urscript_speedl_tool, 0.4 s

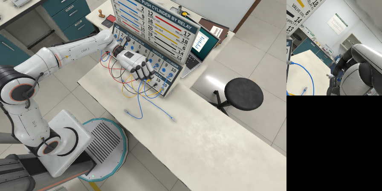R -4 628 331, 40 78 -47, 68 -60 -43, 0, tips 25 53 155, 26 80 157, 9 64 89, -15 61 79, -31 59 72. Base. Camera 892, -4 93 36, 100 5 0

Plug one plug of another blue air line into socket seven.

speedl(in_tool([0.098, -0.099, -0.072, -0.19, 0.14, -0.39]), a=5)
rq_move(255)
set_thumb([-0.001, 0.002, -0.002])
set_index([0.001, -0.002, -0.002])
set_middle([0.000, 0.000, 0.000])
set_ring([0.000, 0.000, 0.000])
set_little([0.000, 0.000, 0.000])
set_base([0.000, 0.000, 0.000])
